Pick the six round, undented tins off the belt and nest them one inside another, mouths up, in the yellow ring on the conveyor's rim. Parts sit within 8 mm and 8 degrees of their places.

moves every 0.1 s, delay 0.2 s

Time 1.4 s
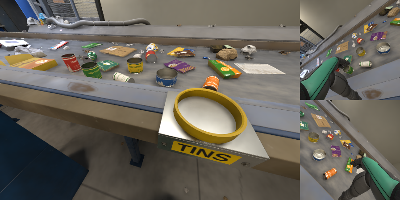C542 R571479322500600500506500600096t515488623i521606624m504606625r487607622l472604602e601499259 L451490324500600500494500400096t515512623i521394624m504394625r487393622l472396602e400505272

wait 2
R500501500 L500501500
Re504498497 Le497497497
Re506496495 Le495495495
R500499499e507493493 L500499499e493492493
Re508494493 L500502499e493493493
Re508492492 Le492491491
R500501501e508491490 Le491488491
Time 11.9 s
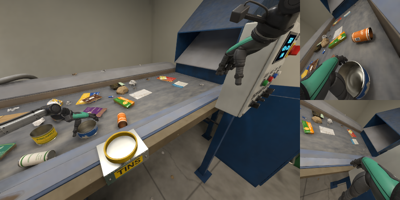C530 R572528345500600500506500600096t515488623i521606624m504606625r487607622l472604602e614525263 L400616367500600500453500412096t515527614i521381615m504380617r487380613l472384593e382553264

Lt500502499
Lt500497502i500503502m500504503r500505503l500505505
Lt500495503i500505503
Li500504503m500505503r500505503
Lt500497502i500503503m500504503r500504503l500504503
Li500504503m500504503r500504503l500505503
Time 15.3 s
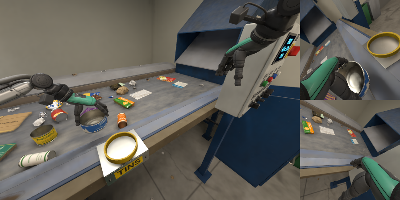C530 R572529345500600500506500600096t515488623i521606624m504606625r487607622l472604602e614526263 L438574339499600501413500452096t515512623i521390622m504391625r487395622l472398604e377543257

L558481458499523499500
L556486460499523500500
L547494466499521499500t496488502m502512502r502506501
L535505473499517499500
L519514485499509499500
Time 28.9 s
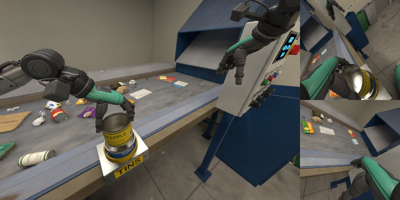C530 R572528344500600500506500600096t515488623i521606624m504606625r487607622l472604602e614525263 L472558315500600500415500447092t514510623i521404625m504402625r488406622l472408608e381539266

hold
L499500499
hold
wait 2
L500501501500500502500
L501503502501500504500
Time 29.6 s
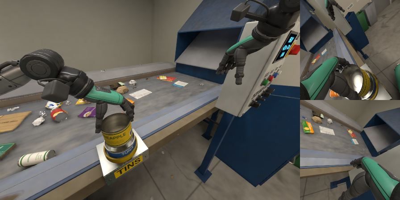C530 R572528344500600500506500600096t515488623i521606624m504606625r487607622l472604602e614525263 L471558314500600500415500447093t515511623i521404625m504402625r488406622l472408608e381539265

L501506502
L500509500500500502500
L499514499
L499517499
L499520500
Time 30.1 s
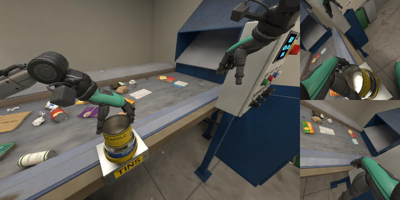C530 R572528344500600500506500600096t515488623i521606624m504606625r487607622l472604602e614525263 L471562315496600500415497447093t515511623i521404625m504402625r488406622l472408608e381540266

L500520500
L500520499t500480504
L500518499
L500514500
L501508500
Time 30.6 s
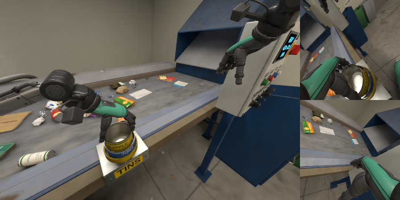C530 R572528344500600500506500600096t515488623i521606624m504606625r487607622l472604602e614525263 L471572315496600500415497447093t515511623i521405625m504402625r488406622l472408608e380543264

L501504500
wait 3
Lt500490503i499505501m501506501r500501500
Lt500501500i500501500m500501500r500501500
Li500499500m500499500r500499500l500499500
Lt500502499i500498500m500498500r500498500l500498499
Lt500501499i500497500m500497500r500497500l500497499
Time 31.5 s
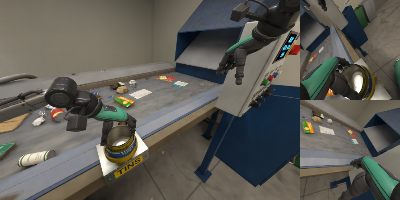C530 R572528344500600500506500600096t515488623i521606624m504606625r487607622l472604602e614525263 L471574315496600500415497447095t515513623i521404625m504402625r487406622l472408608e380544264

Lt500502498i500497500m500497500r500496500
Lt500508495i500489497m500489497r500491499l500490496
Lt500506496i500488496r500486497l501491496
Lt500503499i500491497r500488497l501490495
Lt501499501
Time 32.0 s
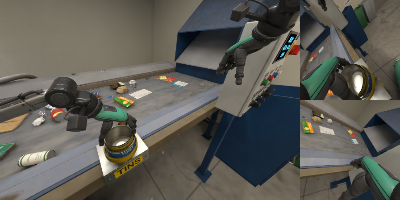C530 R572528344500600500506500600096t515488623i521606624m504606625r487607622l472604602e614525263 L471574315496600500415497447096t515518619i521395624m504393624r487398621l472402606e380544264

Lt500497502l500496497
Lr500499500l499496498
L499494500
L498485500l499496498
L491476499500499500500l499497498
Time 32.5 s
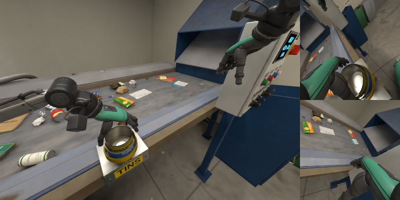C530 R572528344500600500506500600096t515488623i521606624m504606625r487607622l472604602e614525263 L471574315496600500415497447096t515517620i522389622m504389622r487388619l473394601e380543264

L479470497500498500500t500501500e492487485
L461472495500496500500
L444478492500495499500
L431487490500493499500
L424493490500493500500
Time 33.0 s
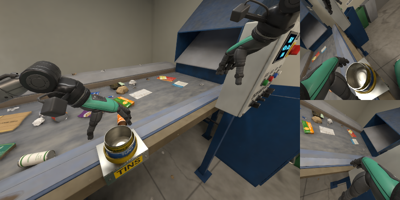C530 R572528345500600500506500600096t515488623i521606624m504606625r487607622l472604602e614525262 L461562314496600501417497444096t515518620i522389622m504389622r487388619l472391599e375539252

L422498490499493500500
L423501491499494500500
L424504491499494500500e503496448
L424507491500494500500e506499458
L424509491500493500500e506500466
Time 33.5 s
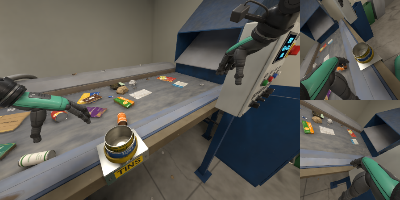C530 R572528345500600500506500600096t515488623i521606624m504606625r487607622l472604602e614525263 L424560309498600500424499435096t515518620i522389622m504389622r487388619l472391599e372534220

L424511490499493500500e506499473
L425511489499493500500e505499481
L426516488499494501500e504501488
L427515490500494501500
L427517491500493501500
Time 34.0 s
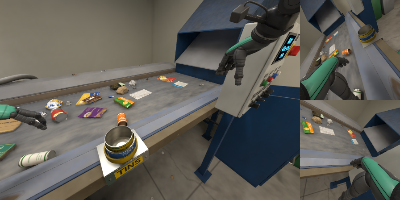C530 R572529345500600500506500600096t515488623i521606624m504606625r487607622l472604602e614526263 L386565304499600500432499427096t515518620i522389622m504389622r487388619l472391599e375534207

L427518491500493500500
L428521491500493500500
L429524490500493500500
L431527490499492501500
L438531491500491501500
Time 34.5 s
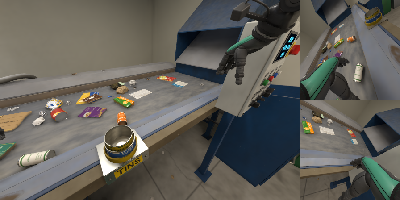C530 R572528344500600500506500600096t515488623i521606624m504606625r487607622l472604602e614525263 L350574299500600500441500419096t515518620i522389622m504389622r487388619l472391599e373535210

L449535494500491501500
L465535496500493501500
L480533498500495501500
L492524500
L498512501
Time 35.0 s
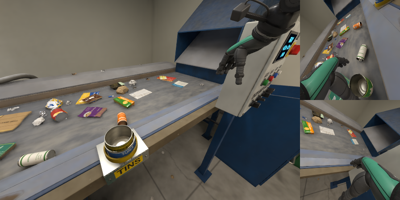C530 R572528344500600500506500600096t515488623i521606624m504606625r487607622l472604602e614525263 L325590294501600500452500412096t515518620i522389622m504389622r487388619l472391599e372538220

hold
hold
hold
hold
hold
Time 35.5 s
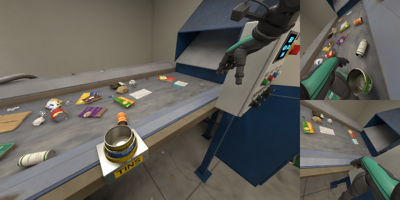C530 R572528344500600500506500600096t515488623i521606624m504606625r487607622l472604602e614525263 L323595295500600500453500412096t515518620i522389622m504389622r487388619l472391599e371538221

hold
L501500501
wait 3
L500508500t500496502i500505503m500502502r500503502l500505504
L499516500t500494503i500507503m500504503r500505503
L499521499t500494503m500504503r500505502
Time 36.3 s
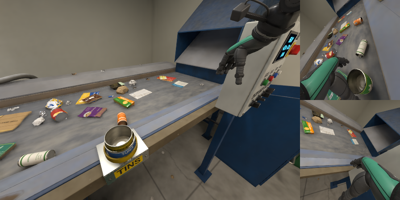C530 R572528344500600500506500600096t515488623i521606624m504606625r487607622l472604602e614525263 L324596295500600500453500412096t515517621i521390622m504389623r487389619l472392600e371538221

L500520499t500497501i499500500m500501500r500504501
L500515499t500493502i499502501m500502500
L500510500t500499500i499500500m500503500l500499500
L500505500t500497501m500502501l501500500
Lt500502499i501500500l500501500
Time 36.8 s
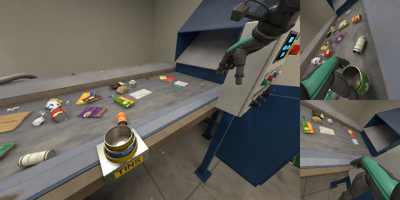C530 R572528344500600500506500600096t515488623i521606624m504606625r487607622l472604602e614525263 L323605295500600500453500412096t515509624i521395625m504394625r487394621l472396602e371539223

Li501500500
hold
hold
Lt500490501i500502501m500504500r500506500l500505503
hold
Li500503501m500504500r500505500
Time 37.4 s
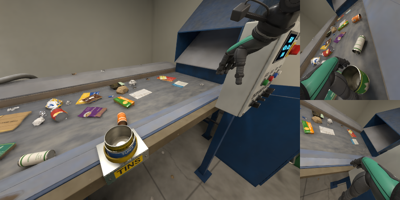C530 R572528344500600500506500600096t515488623i521606624m504606625r487607622l472604602e614525263 L323605295500600500453500412096t516510623i521395625m504395626r487395621l472400605e371540223

Lt499493500i500505500m500504499r500506500l500502501
Lt499494500m500504500r500506500l500502501
Lt500498500i500504499m500505500r500506500
Li500505500m500506500r500506500l500504501
Li500506500m500501500r500506500l500504501
